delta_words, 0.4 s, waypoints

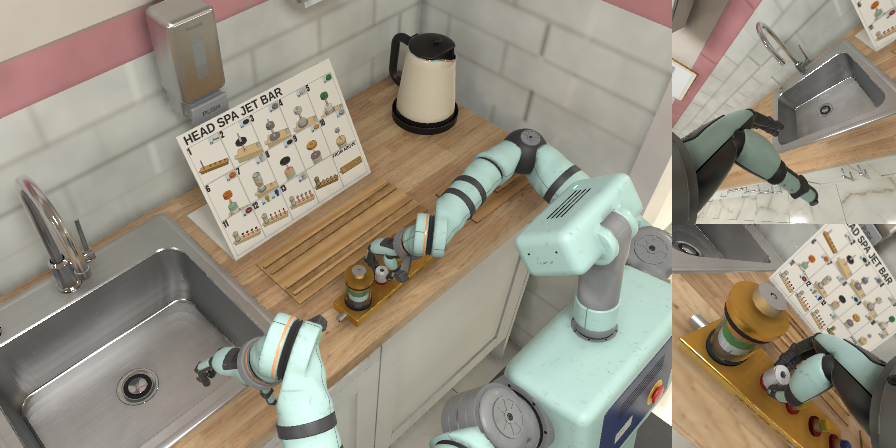R 83 1065 854, 0 100 -1, -72 1 69, 19, tips 10 23 104, 20 54 104, 6 54 104. L -147 846 470, -1 100 0, 93 1 -38, 81, tips 13 10 103, 18 -89 104, 3 -90 105. Base. Camera 1118, -1 73 68, 100 1 0

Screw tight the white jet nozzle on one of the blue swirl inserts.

R left 2 up 1 away 1 tipaway 1 cw 35 close 9t501504499i500499500m500498500 L left 1 down 1 near 1 B500500500
